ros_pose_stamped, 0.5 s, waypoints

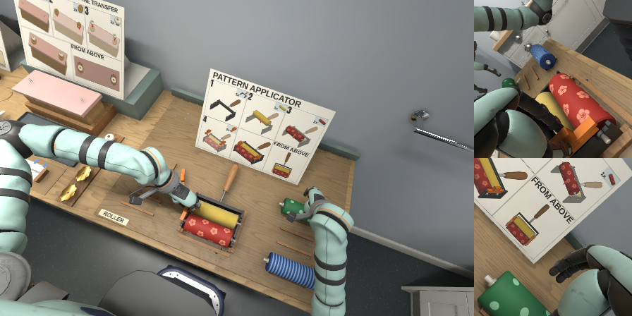R 532 -252 126, 0 1 -100, 100 6 0, 62, tips 13 2 105, 18 77 106, 4 77 105. L 380 72 111, 0 0 -100, -6 100 0, 7, tips 13 -27 104, 18 -46 106, 4 -47 106. Base. Camera 225 -77 793, 48 11 -87, 39 -91 11
right_pose: {position: {x: 0.5324, y: -0.2524, z: 0.1258}, orientation: {x: -0.686, y: -0.728, z: -0.002, w: 0.002}}
right_gripper: {position: 0.0624}
right_thumb: {thumb_x: 0.0127, thumb_y: 0.0020, thumb_z: 0.1045}
right_index: {index_x: 0.0177, index_y: 0.0769, index_z: 0.1055}
right_middle: {middle_x: 0.0037, middle_y: 0.0771, middle_z: 0.1055}
left_pose: {position: {x: 0.3795, y: 0.0724, z: 0.1114}, orientation: {x: -0.028, y: 1.000, z: 0.000, w: 0.002}}
left_gripper: {position: 0.0072}
left_thumb: {thumb_x: 0.0130, thumb_y: -0.0267, thumb_z: 0.1044}
left_index: {index_x: 0.0178, index_y: -0.0461, index_z: 0.1055}
left_middle: {middle_x: 0.0036, middle_y: -0.0469, middle_z: 0.1055}
base: {forward: 0.0000, left: 0.0000, turn_left: 0.000}

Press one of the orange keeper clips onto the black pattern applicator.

right_pose: {position: {x: 0.5370, y: -0.2581, z: 0.1258}, orientation: {x: -0.686, y: -0.727, z: -0.002, w: 0.002}}
right_gripper: {position: 0.0621}
right_thumb: {thumb_x: 0.0127, thumb_y: 0.0023, thumb_z: 0.1045}
right_index: {index_x: 0.0177, index_y: 0.0772, index_z: 0.1055}
left_pose: {position: {x: 0.3794, y: 0.0728, z: 0.1115}, orientation: {x: -0.028, y: 1.000, z: 0.000, w: 0.002}}
left_gripper: {position: 0.0000}
left_thumb: {thumb_x: 0.0140, thumb_y: -0.0384, thumb_z: 0.1005}
left_index: {index_x: 0.0171, index_y: -0.0382, index_z: 0.1026}
left_middle: {middle_x: 0.0037, middle_y: -0.0433, middle_z: 0.1041}
base: {forward: -0.0001, left: 0.0000, turn_left: 0.000}
